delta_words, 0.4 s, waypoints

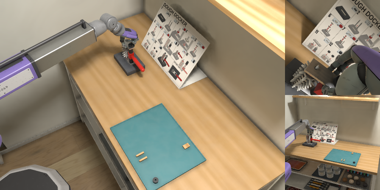R -69 1017 1173, 1 100 -1, 86 0 51, 27, tips 15 25 122, 23 67 123, 6 68 123, -8 29 64, -17 31 57. Base. Camera 1172, 0 78 63, 100 0 0

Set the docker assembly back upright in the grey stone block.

R left 1 away 1 close 15t502518494i500491498m500492497r499500499l501500501 B500500500
